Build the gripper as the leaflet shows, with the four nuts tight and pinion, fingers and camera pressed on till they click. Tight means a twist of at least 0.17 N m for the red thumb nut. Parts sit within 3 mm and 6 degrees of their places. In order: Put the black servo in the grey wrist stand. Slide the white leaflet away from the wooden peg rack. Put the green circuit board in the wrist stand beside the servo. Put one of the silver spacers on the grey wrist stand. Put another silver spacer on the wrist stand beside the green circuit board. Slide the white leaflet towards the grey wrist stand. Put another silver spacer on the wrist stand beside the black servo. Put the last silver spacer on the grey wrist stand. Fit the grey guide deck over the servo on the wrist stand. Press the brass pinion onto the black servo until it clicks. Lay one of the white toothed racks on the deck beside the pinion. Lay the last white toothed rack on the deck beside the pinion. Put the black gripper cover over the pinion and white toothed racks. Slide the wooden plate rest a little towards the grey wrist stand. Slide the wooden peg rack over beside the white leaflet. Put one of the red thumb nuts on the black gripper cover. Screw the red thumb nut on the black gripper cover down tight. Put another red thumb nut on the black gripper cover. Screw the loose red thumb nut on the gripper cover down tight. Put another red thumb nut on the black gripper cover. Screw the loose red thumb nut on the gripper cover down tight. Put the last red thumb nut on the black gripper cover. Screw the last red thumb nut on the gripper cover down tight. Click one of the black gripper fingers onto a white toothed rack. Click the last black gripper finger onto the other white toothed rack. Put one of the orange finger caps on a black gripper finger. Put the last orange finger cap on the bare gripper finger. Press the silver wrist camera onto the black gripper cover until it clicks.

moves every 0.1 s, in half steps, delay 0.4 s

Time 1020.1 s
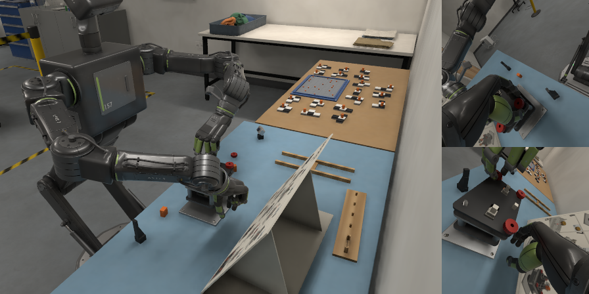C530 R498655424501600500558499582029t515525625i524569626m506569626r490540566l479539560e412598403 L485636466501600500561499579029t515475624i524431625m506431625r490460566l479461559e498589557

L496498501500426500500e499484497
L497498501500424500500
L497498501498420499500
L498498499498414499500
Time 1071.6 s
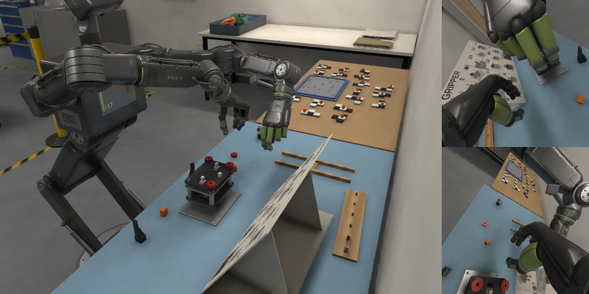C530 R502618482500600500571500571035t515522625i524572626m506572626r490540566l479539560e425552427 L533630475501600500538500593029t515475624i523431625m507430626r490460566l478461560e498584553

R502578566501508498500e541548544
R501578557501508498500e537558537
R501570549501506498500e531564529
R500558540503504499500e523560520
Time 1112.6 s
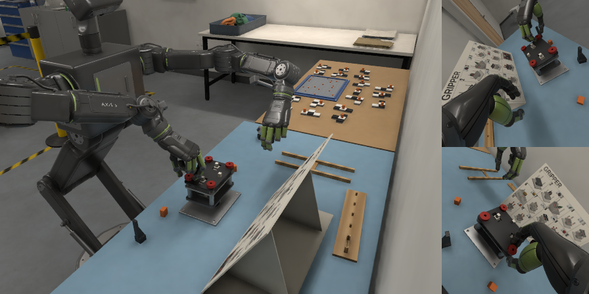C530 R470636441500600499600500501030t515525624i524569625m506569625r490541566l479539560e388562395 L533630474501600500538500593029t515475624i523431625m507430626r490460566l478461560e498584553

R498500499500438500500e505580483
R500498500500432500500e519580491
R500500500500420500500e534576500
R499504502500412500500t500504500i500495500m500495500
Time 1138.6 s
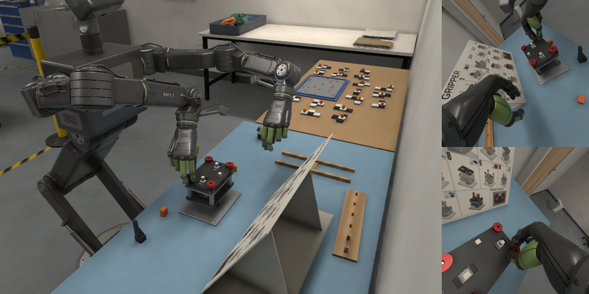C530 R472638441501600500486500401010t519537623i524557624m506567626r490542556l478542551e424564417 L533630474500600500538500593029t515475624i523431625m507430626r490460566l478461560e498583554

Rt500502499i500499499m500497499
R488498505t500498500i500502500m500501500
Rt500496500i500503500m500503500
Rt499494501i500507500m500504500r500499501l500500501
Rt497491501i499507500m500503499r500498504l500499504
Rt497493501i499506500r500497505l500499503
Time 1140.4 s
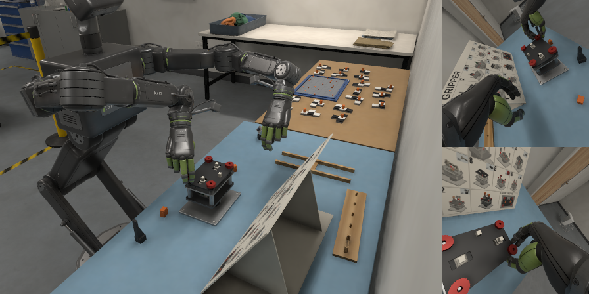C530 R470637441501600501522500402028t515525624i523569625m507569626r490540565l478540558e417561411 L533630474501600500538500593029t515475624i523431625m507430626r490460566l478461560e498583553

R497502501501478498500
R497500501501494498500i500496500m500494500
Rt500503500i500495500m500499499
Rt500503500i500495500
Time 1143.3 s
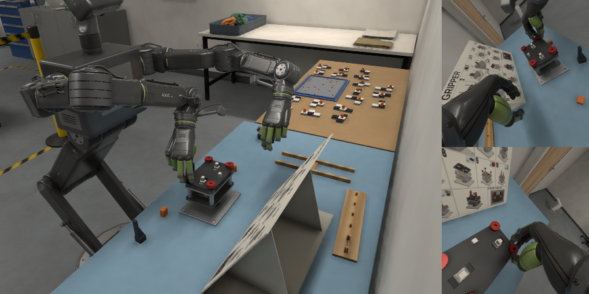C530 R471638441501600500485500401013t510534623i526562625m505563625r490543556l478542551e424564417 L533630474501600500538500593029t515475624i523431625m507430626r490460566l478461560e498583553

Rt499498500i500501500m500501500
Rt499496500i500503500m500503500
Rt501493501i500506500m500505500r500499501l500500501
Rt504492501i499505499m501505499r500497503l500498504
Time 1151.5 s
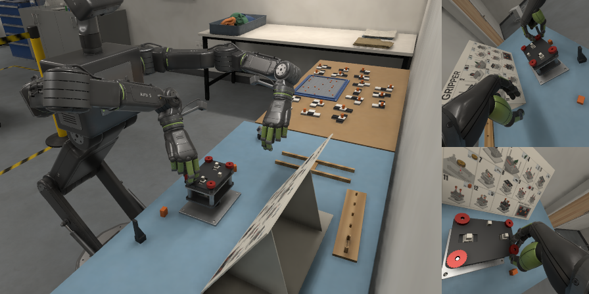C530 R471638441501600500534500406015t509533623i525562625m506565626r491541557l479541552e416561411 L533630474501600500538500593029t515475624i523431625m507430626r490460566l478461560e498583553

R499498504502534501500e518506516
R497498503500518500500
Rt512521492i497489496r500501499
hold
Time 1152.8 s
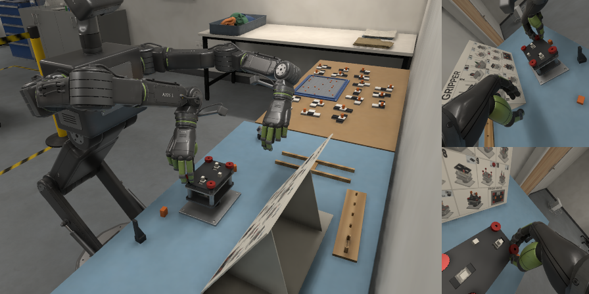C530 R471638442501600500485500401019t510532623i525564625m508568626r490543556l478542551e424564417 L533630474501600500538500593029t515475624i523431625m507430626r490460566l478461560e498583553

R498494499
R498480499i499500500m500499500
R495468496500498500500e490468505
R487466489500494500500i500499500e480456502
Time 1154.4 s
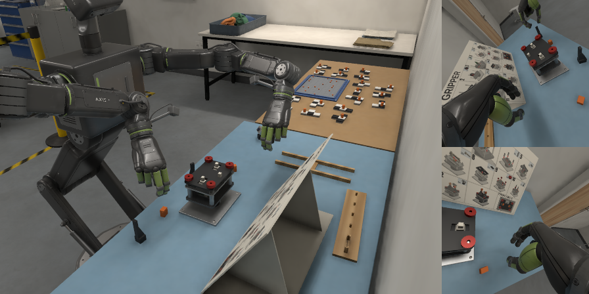C530 R450636421501600500554500416029t514525624i524569625m507569626r490540565l478540558e378563392 L533630474501600500538500593029t515475624i523431625m507430626r490460566l478461560e498583553

R478516483498482499500
R485514487500490500500
R488510492500494500500
R491504495
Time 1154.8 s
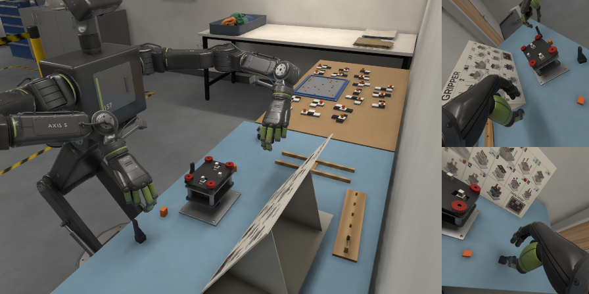C530 R441642413501600500578500438029t514525624i524569625m507569626r490540566l478539559e355578389 L532630474501600500538500593029t515475624i523431625m507430626r490460566l478461560e498583553

R494502498
hold
hold
hold
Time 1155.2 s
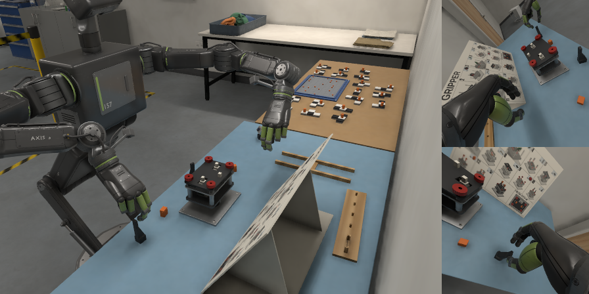C530 R438645410501600500583499444029t514525624i524569625m507569626r490540566l478539560e349581390 L533630474501600500538500593029t515475624i523431625m507430626r490460566l478461560e498583553

hold
hold
R501496504
hold
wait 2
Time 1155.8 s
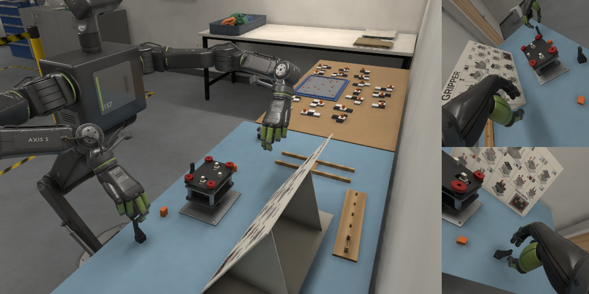C530 R438645409501600500583499444029t514525624i524569625m507569626r490540566l478539560e349581390 L533630474501600500538500593029t515475624i523431625m507430626r490460566l478461560e498583553

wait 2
R499512502
R499526502
R499536502e509516497
R499542502500502500500e514516496
R499544502e518516497
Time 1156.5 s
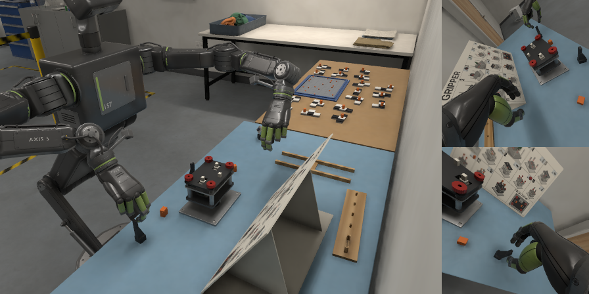C530 R438645410501600500583499444029t514525624i524569625m507569626r490540566l478539560e350581390 L533630474501600500538500593029t515475624i523431625m507430626r490460566l478461560e498583553

R501542503500502500500e518510495
R499538502
R499528502
R499516502
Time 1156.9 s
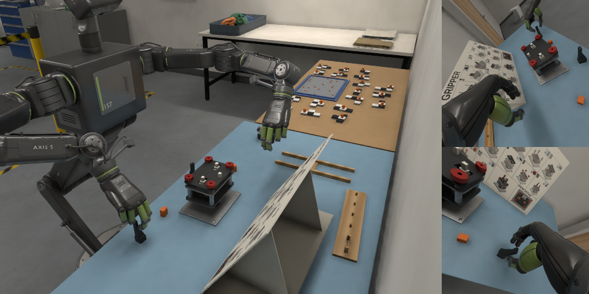C530 R438654409501600500582500443029t514525624i524569625m507569626r490540566l478539560e352584389 L533630474501600500538500593029t515475624i523431625m507430626r490460566l478461560e498583553

R499504502500502500500
hold
hold
Rt501504500i500496500m499494499
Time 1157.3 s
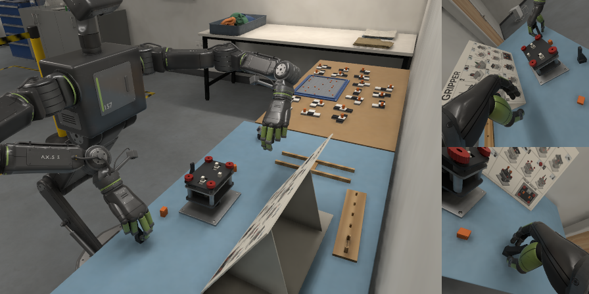C530 R438662409500600500582500443029t514525624i524569625m507569626r490540566l478539560e355586388 L533630474501600500538500593029t515475624i523431625m507430626r490460566l478461560e498583553

hold
Rt501504500m500494499
Rt500504500i500496500m500495500
Ri500496500
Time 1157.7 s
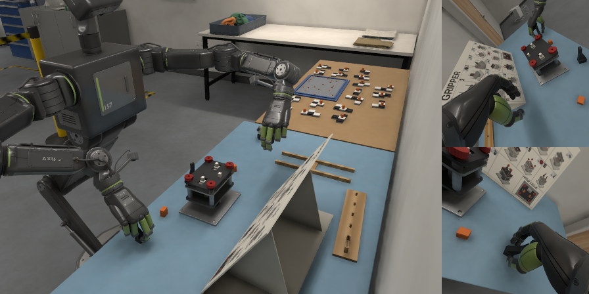C530 R438662409500600500581500442028t514525624i524568625m507568626r490540566l478539560e355586388 L533630474501600500538500593029t515475624i523431625m507430626r490460566l478461560e498583553

Rt500503500i500496500m500496500
Rt500503500i500496500m500495500
Rt500504500i500496500
Rt500499500i500496500m500501500
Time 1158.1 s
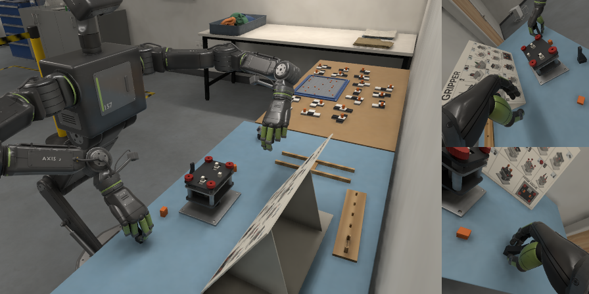C530 R438662409500600500581500442016t515531624i524563625m506561625r490540566l478539560e355586388 L533630474501600500538500593029t515475624i523431625m507430626r490460566l478461560e498583553

Ri500496500m500501500
Rt500503499i499500500m500498499
Rt501508498i499499499m500495498r500500499l500500499
Rt501513497i499498499m500494498r500500497l501500497
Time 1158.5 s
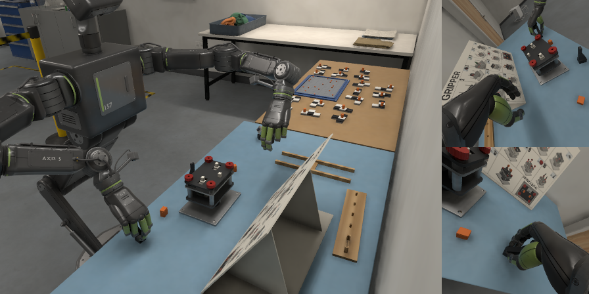C530 R438662409500600500581500442012t515531625i524559625m506558626r490540566l478539560e355586388 L533630474501600500538500593029t515475624i523431625m507430626r490460566l478461560e498583553

Ri499496499
Rm499494498r500500497l501501497
Rt500509497m499493497r500500497l501501497
hold
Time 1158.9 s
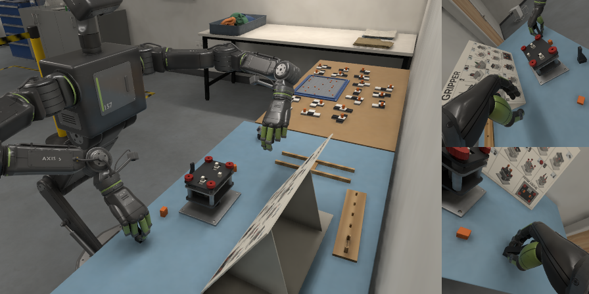C530 R438662409500600500581500442011t515532624i523558625m507559625r490540565l478539559e355586388 L533630474501600500538500593029t515475624i523431625m507430626r490460566l478461560e498583553

Rr500500497l500500498
Rr500500497l500500498
R497496501 L497500503
R499484502r500501498l500501498 L493508508500498500500
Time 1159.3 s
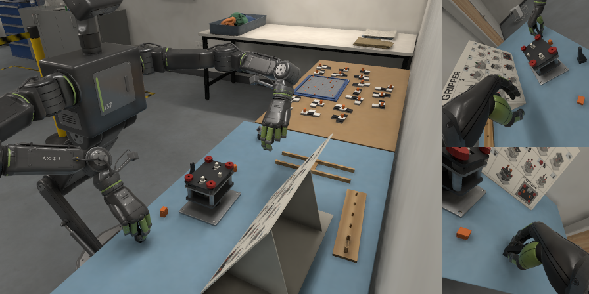C530 R438662409500600500581500442010t515533624i523558625m506559626r490540561l479540555e355586388 L533630474501600500538500593029t515475624i523431625m507430626r490460566l478461560e498583553

R501466503 L489522513500494500500
R508444509 L489546513500488500500
R515428517500498500500t501509498r499501499l500501499 L491566514500482500500
R530422530500496500500 L494570511500482500500
R544422541500494500500e554458496 L496564507498484499500
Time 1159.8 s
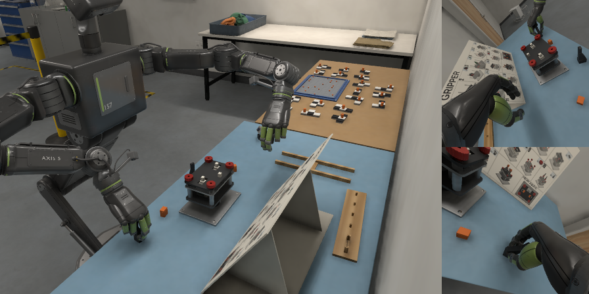C530 R438660409500600500581500442010t515533624i523558625m506559626r491540558l479540552e354585389 L532631475501600500537500593029t515475624i523431625m507430626r490460566l478461560e498584556

R553428550500494500500r500501499e577450501 L496552505498486499500
R560438557500496500500 L496538505500490500500
R562448562500496500500 L498526506500494500500
R566452563500496500500 L499516502
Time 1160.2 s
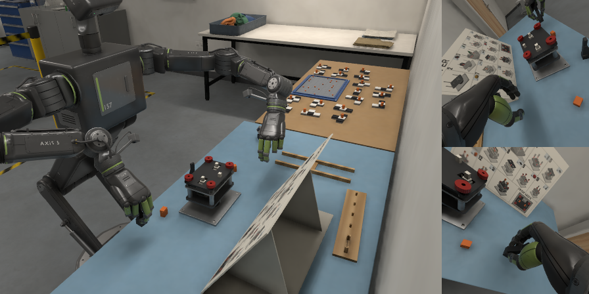C530 R443645414501600500582500443010t515533624i523558625m506559626r490541557l478542551e360579388 L530645477501600500525500597029t515475624i523431625m507430626r490460566l478461560e498591562

R568460565500496500500 L497510501500498500500
R569464568500494500500e596464534 L497504501
R569468568e592466541
R571470566501496498500e588474547
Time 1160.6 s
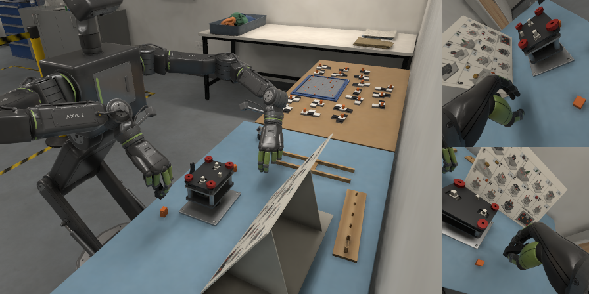C530 R457632426501600500585500447010t515533624i523558625m506559626r490542556l478542551e380569391 L530654478501600500519500598029t515475624i523431625m507430626r490460566l478461560e498594563

R569476566501494498500e580484546
R566484563e575488549
R556494555501496498500
R546502546
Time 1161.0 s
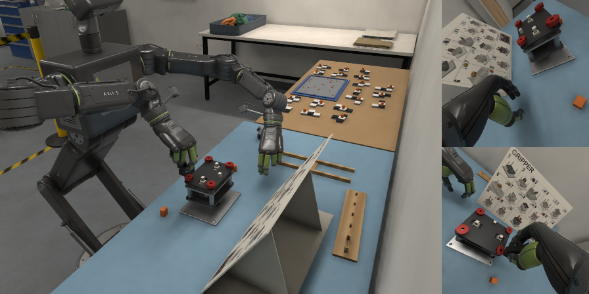C530 R472625441500600500586500449010t515533624i523558625m506559626r490542556l478542551e400562400 L530655478500600500518500598029t515475624i523431625m507430626r490460566l478461560e498595563

R532514531
R519522519498498499500
R508522509
R501518503501500498500
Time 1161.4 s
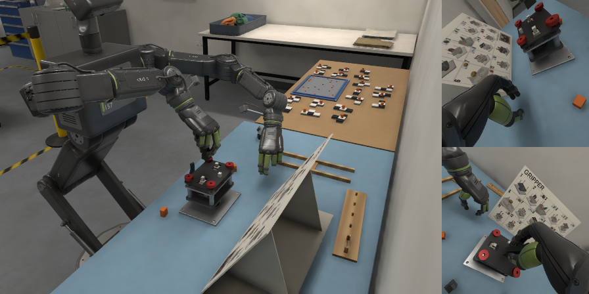C530 R486622454500600501588500452010t515533624i523558625m506559626r490542556l478542551e415561410 L530655478501600500518500598029t515475624i523431625m507430626r490460566l478461560e498595563

R498510499
R496504499
hold
hold
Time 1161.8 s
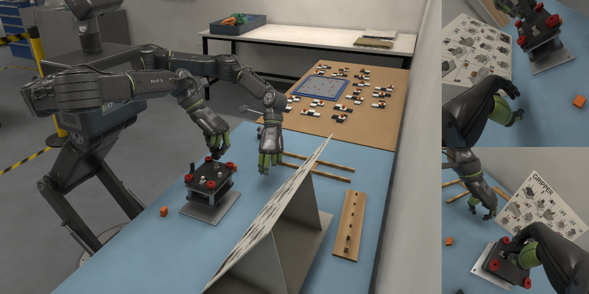C530 R491627458500600500588500453010t515533624i523558625m506559626r490542556l478542551e419564412 L530655478501600500518500598029t515475624i523431625m507430626r490460566l478461560e498595563

hold
hold
hold
R496498499 L496498499
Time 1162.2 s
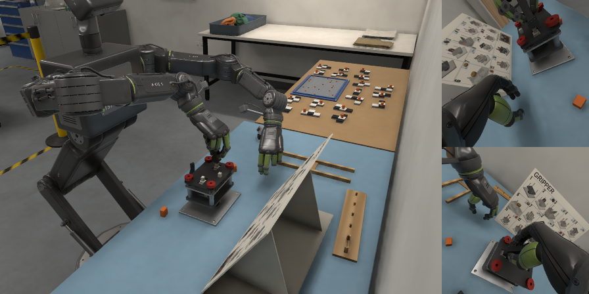C530 R491629458501600500588499453010t515533624i523558625m506559626r490542556l478542551e419564412 L530655478501600500518500598029t515475624i523431625m507430626r490460566l478461560e498595563

hold
R496498499t500509498m500492497r500501499
hold
hold
R498498499
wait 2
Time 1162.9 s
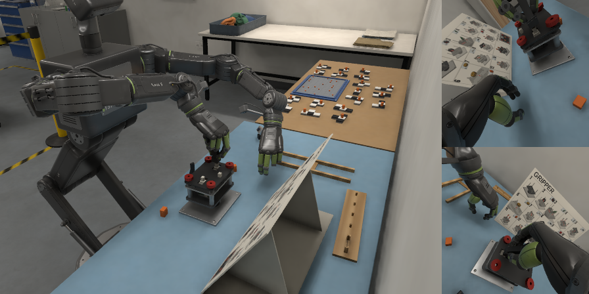C530 R490629458501600500588499453010t515533624i523558625m507558626r490543556l478542551e419564412 L530655478501600500518500598029t515475624i523431625m507430626r490460566l478461560e498595563

R498502499494502498500
R498504499491504495500
R498502499495504496500
hold
hold
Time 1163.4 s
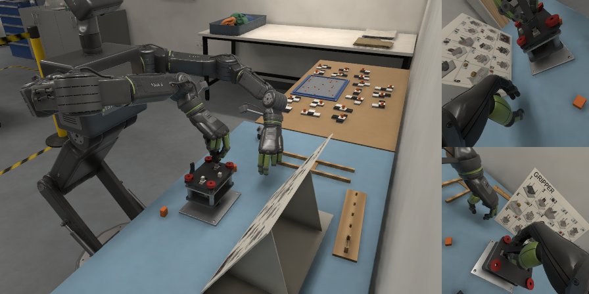C530 R490629458501600499588498452010t515533625i523558625m507558626r490543556l478542551e419564412 L530655478501600500518500598029t515475624i523431625m507430626r490460566l478461560e498595563

hold
hold
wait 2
R496498501499498497500
R495498503499496497500
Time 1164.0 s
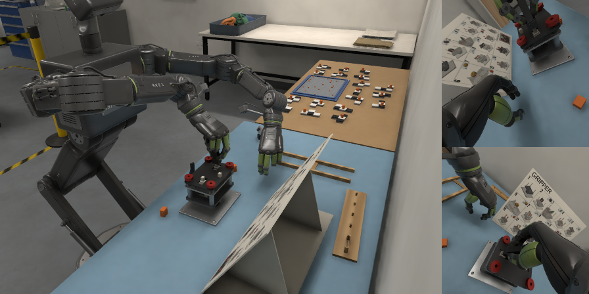C530 R491629457503600497587496451010t515533625i523558625m507558626r490543556l478542551e420564413 L530655478501600500518500598029t515475624i523431625m507430626r490460566l478461560e498595563

R497500501m499492495
R498502499
R498504499 L498498499
R498504499501500498500
hold
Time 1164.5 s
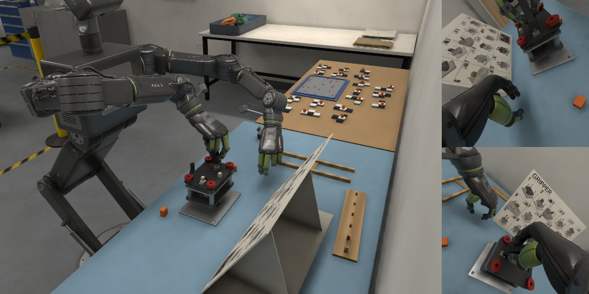C530 R490630458504600496588495452010t515533625i523558625m507558626r490543556l478542551e420564413 L530655478501600500518500598029t515475624i523431625m507430626r490460566l478461560e498595563

hold
R497498501
hold
hold
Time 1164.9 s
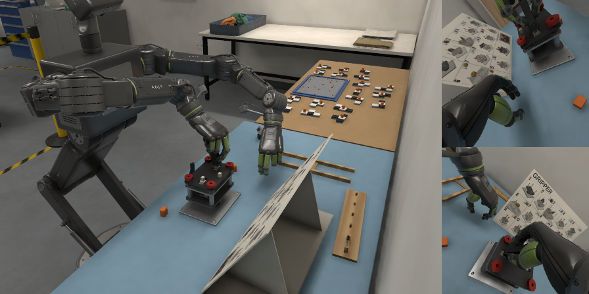C530 R491631458505600496588494452010t515533625i523558625m506558625r490543556l478542551e420565412 L530655477501600500518500598029t515475624i523431625m507430626r490460566l478461560e498595563

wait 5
R498502499t500511497i500497499
R496506499t500512496i500496498m499491496
R496510499
R498512499e503500503
R497514501t501511497e505502504
R496516501
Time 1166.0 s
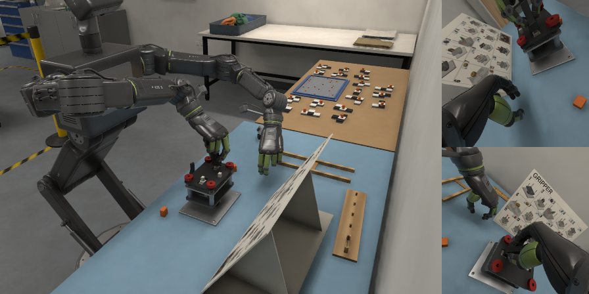C530 R491632458505600496588494452010t515533625i523558625m506558625r490543556l478542551e420566412 L530655477501600500518500598029t515475624i523431625m507430626r490460566l478461560e498595563

R496520501
R496522501
R497522501
Rt502513496i499496499m501493497
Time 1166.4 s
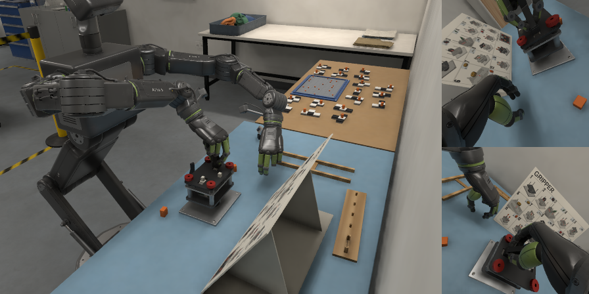C530 R491633458505600496588493452010t514533624i524557625m505558625r490543556l478542551e420566413 L530655478501600500518500598029t515475624i523431625m507430626r490460566l478461560e498595563

hold
hold
R497514501
R496510501
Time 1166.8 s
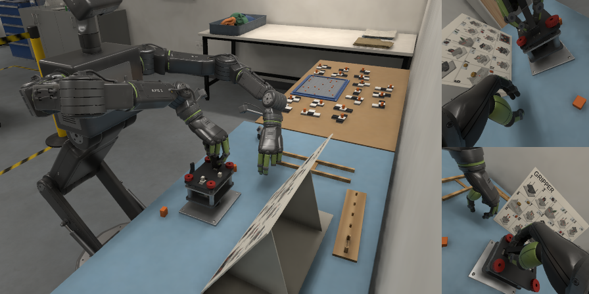C530 R491634458506600496588493452010t514533624i524557625m505558625r490543556l478542551e421566413 L530655477501600500518500598029t515475624i523431625m507430626r490460566l478461560e498595563

R497504501
R496498501
R496496501
R496496501
hold
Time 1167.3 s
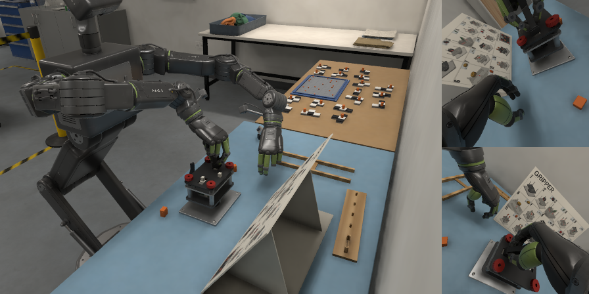C530 R491634458505600496588494452010t514533624i523557625m506559625r490543556l478542551e421566413 L530655477500600500518500598029t515475624i523431625m507430626r490460566l478461560e498595563

R498496499
R498496499
hold
hold
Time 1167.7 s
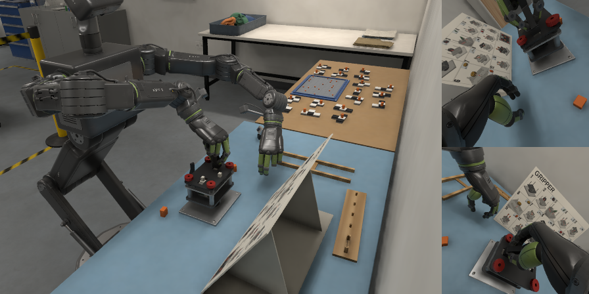C530 R490633458505600496588494453010t514533624i524558625m507559626r490543556l478542551e420566413 L530655478500600500518500598029t515475624i523431625m507430626r490460566l478461560e498595563

hold
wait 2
Rt501506498i500497499m500496498
Rt500501500i500499500m500499500
Rt500498500i500502500m500502500
